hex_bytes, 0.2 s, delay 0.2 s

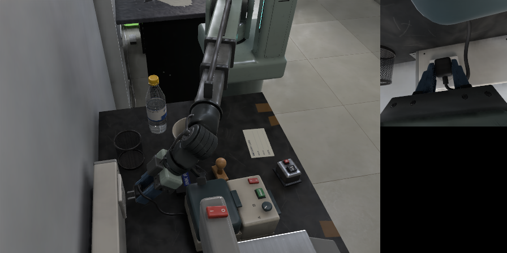R -123 722 488, -66 74 -12, 19 0 -98, 35. Camera 818, 0 70 71, 100 0 0

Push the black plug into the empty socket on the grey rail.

7DF7FE82C800800800FE9
